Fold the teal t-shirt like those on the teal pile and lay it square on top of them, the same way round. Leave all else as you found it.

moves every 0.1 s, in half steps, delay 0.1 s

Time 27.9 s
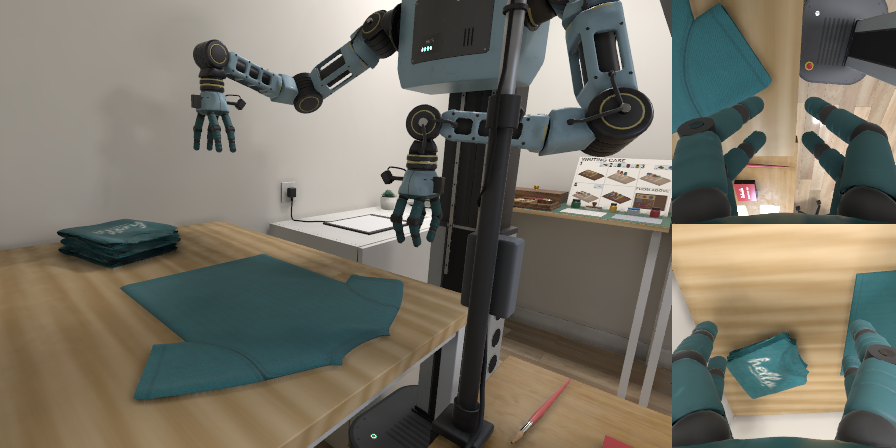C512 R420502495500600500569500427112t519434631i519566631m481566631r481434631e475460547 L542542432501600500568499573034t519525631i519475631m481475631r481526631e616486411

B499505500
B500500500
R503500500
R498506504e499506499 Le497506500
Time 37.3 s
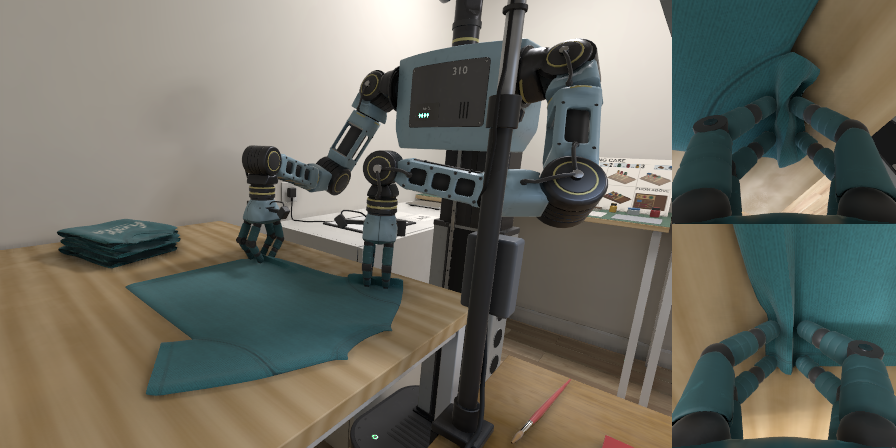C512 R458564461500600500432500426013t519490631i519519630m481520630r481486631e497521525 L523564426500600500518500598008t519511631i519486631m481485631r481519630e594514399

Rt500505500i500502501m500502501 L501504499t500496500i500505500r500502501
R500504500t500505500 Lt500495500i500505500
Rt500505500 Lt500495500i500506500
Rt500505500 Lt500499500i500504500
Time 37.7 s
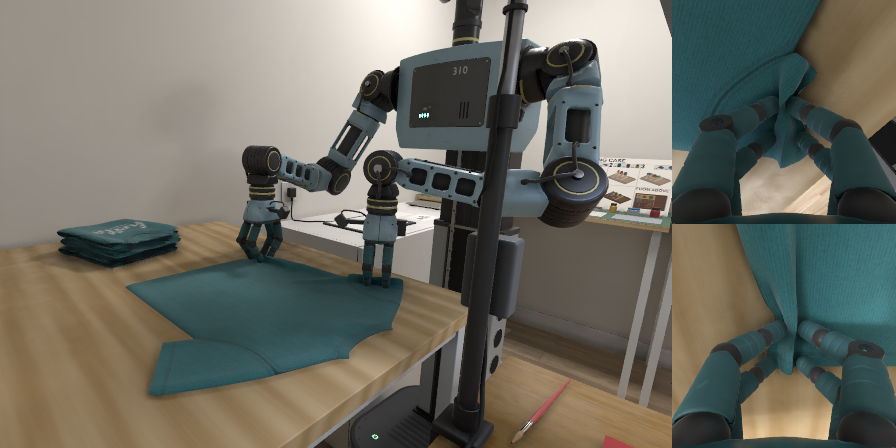C512 R458564461500600500432500426007t519497631i519520631m481520630r481485631e497521525 L523563426500600500518500598002t519508632i519489632m481484631r481520631e594514399

Rt500509495i500485495m500485495r500515494 Lt500489494i500518491m500516494r500484494
Rt500518488i500469485m500469486r500531484 Lt500479487i500533479m500531484r500468484
R501506501t500524481i500459474m500460475r500539473 L501504501t500471480i500541467m500538473r500460474
Ri500461476m500468479r500531478 Lt500472481i500540468m500531477r500468478
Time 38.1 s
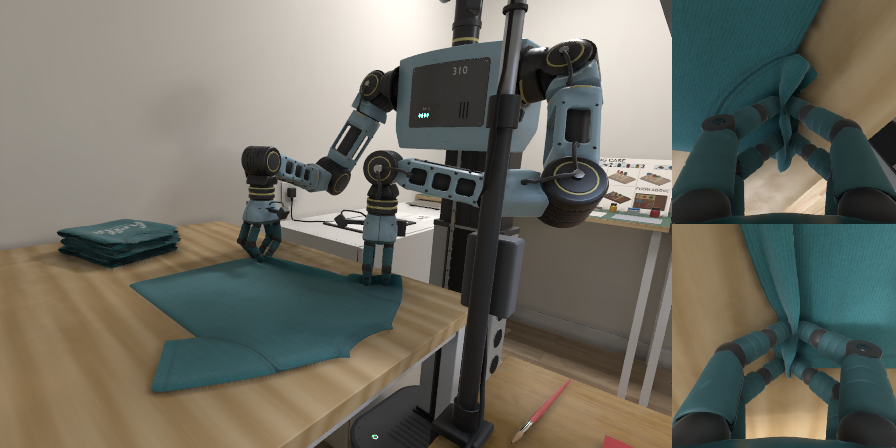C512 R458564461500600500432500426001t519500630i519516629m481511628r481495627e497521525 L522564426499600500518500598000t519507631i519491631m481494628r481511628e594514399

Lm500530478
Rt500524483
hold
Rr500530477
hold
hold
L503504500
hold
Li500540469
hold
L501504501
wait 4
R501506501
hold
hold
hold
R504500504 L504496504
R507494507 L507488507499500499500
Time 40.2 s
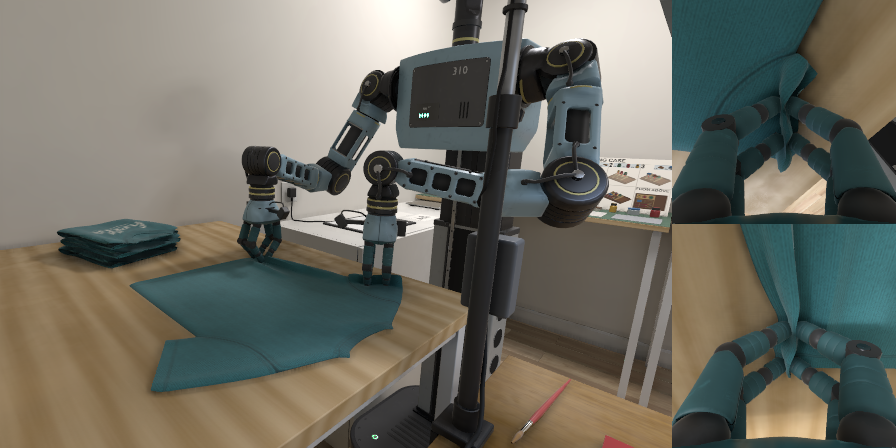C512 R458564461500600500432500426000t519500630i519516629m481511628r481495628e497521526 L523563426499600500518500598000t519507631i519491631m481494627r481511628e594514399

R511488512 L510482510
R514484515 L514478512499500499500
R518484516 L516478515
R518486519 L518480516
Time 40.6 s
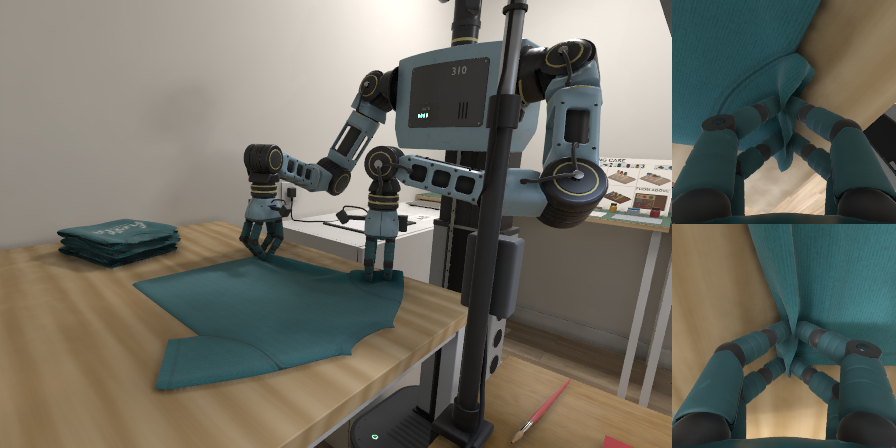C512 R460562462500600500432500426000t519500630i519516629m481511628r481495628e498521527 L524561427500600500518500598000t519507631i519491631m481494627r481511628e595514399

R519490520 L519486518
R519492520 L521490519
R522496521 L522494523
R525496524 L523496525
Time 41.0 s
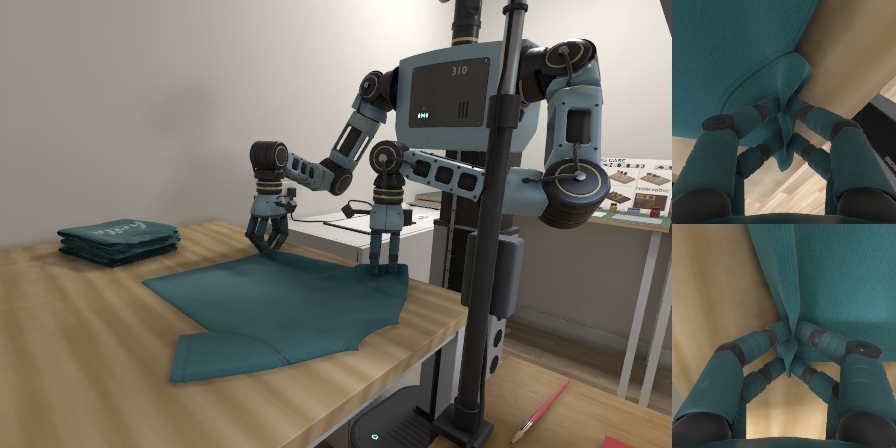C512 R462561465500600500432500426000t519500630i519516629m481511628r481495628e499522531 L527559430500600500518500598000t519507631i519491631m481494627r481511628e596515400

R526498525 L525498526
R526498528 L527500526
R526500528 L527500526
R526500528 L529500528
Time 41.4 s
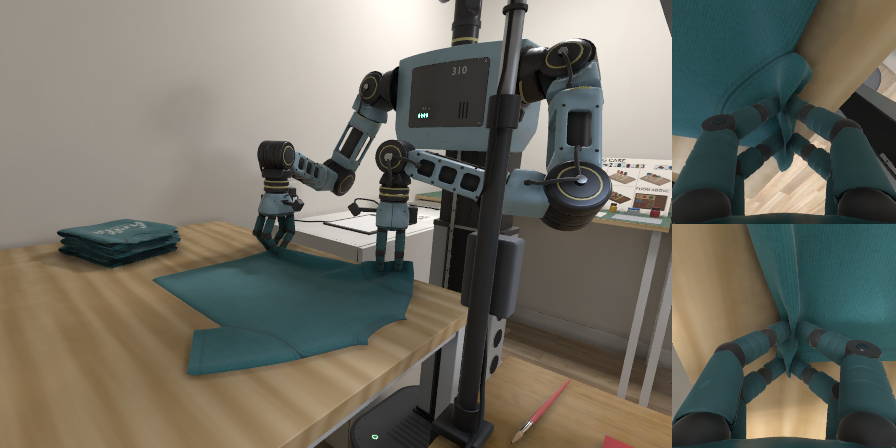C512 R466561469500600500432500427000t519499630i519516629m481511628r481495628e501522534 L530559434500600499518500598000t519507631i519491631m481494627r481511628e597516400

R529500528 L527500529
R529500528 L527500529
R529500528 L527500529501500499500
R529500528 L529500528
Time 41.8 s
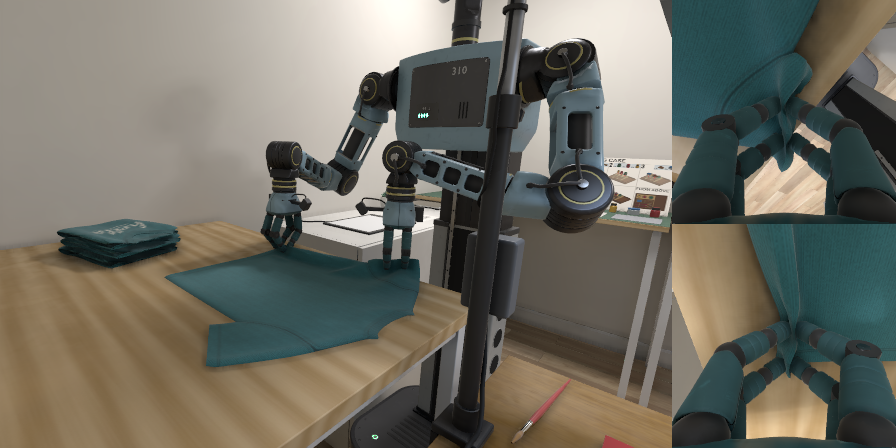C512 R470561473500600500432500426000t519499630i519516629m481511628r481495628e504523539 L534559438500600500518500598000t519507631i519491631m481494627r481511628e599517401

R527498529 L529500528
R527498529 L529500528
R527498529 L529500528
R527500526 L526498528e508502503
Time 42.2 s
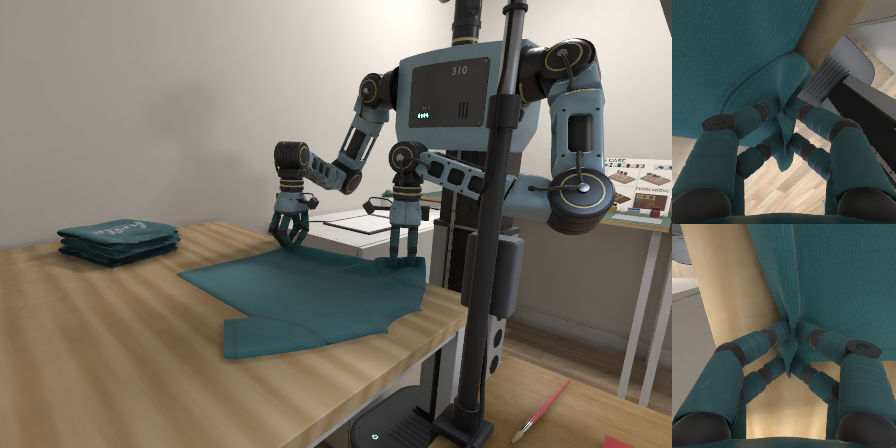C512 R474561478500600500432500426000t519499630i519516629m481511628r481495628e508522545 L539559443501600500518500598000t519507631i519491631m481494627r481511628e602519403

R527500526 L526500528
R526500525 L525500526
R523500525 L525500524
R522500523 L523500522
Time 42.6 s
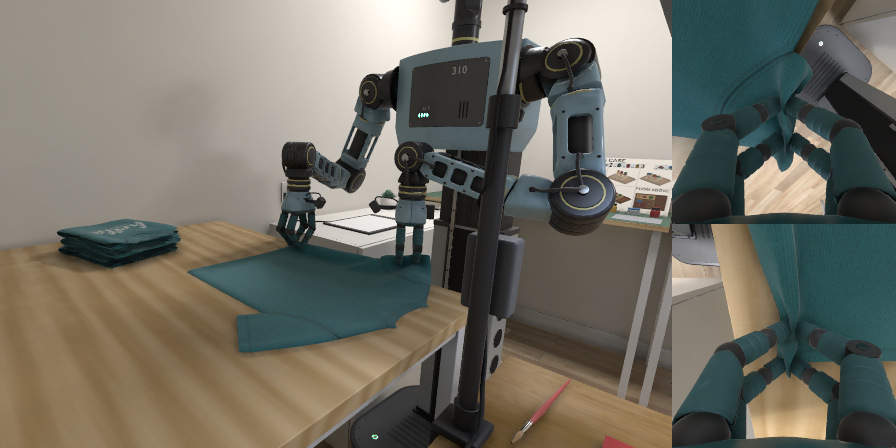C512 R478561482500600500432500427000t519499630i519516629m481511628r481495628e511522549 L542559447501600500518500598000t519507631i519491631m481494627r481511628e603519404

R522500521 L522498521
R521500519 L521500519
R518498516 L519500518
R515498516 L518500516
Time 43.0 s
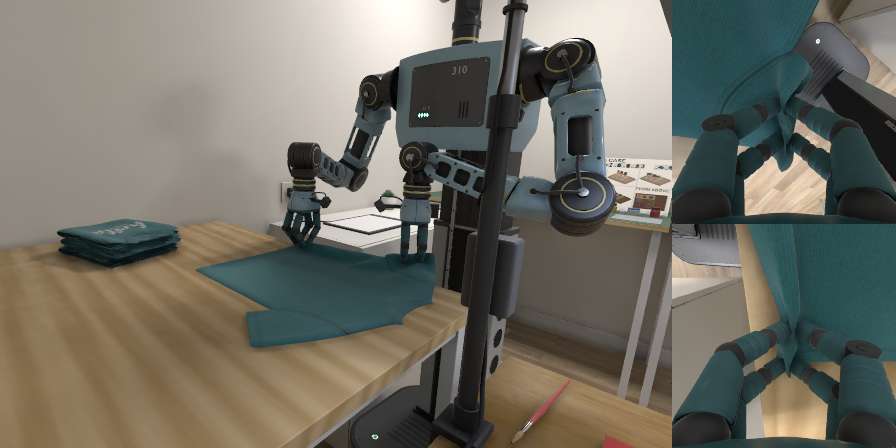C512 R481561485500600500432500427000t519499630i519516629m481511628r481495628e513521553 L545559450501600500518500598000t519507631i519491631m481494627r481511628e604520405

R514498515 L515500513
R514500512 L511500512
hold
hold
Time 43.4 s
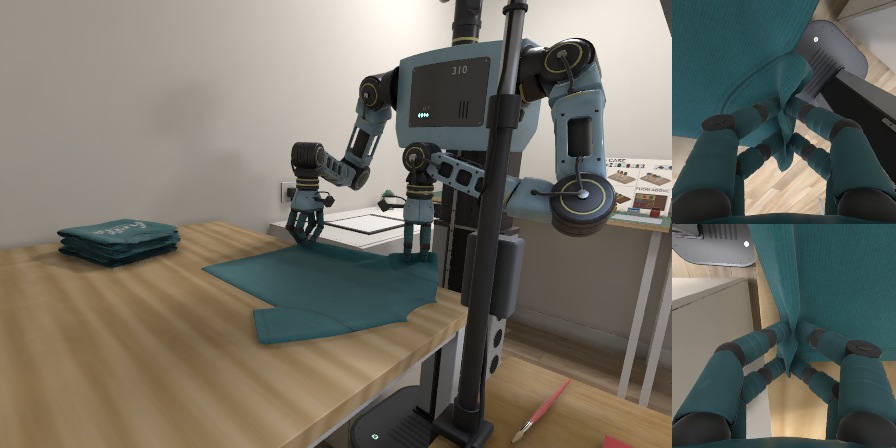C512 R482561487500600500432500427000t519499630i519516629m481511628r481495628e514520555 L547559452501600500518500598000t519507631i519491631m481494627r481511628e605520406

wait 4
R501498501 L504498502
R500500503
hold
R501500501
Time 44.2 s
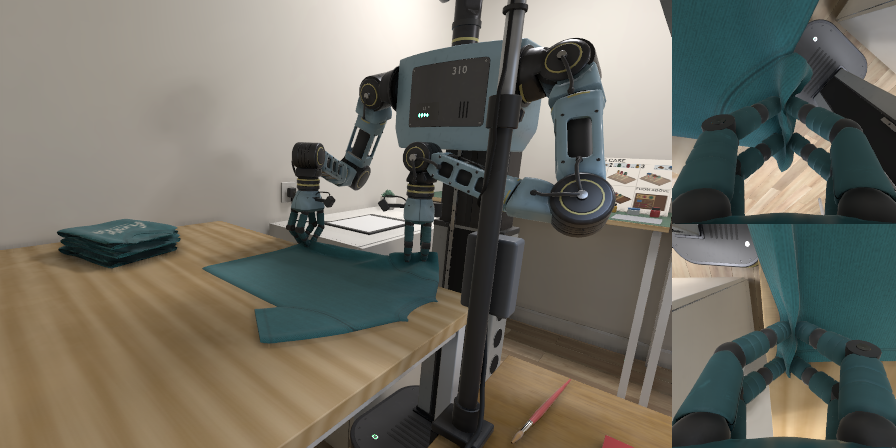C512 R483561488500600500432500427000t519499630i519516629m481511628r481495628e515520555 L547559452501600500518500598000t519507631i519491631m481494627r481511628e605521406

L501500501
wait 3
L501494499500502503500
R500496500 L500488497500506503500
L497482494500508503500
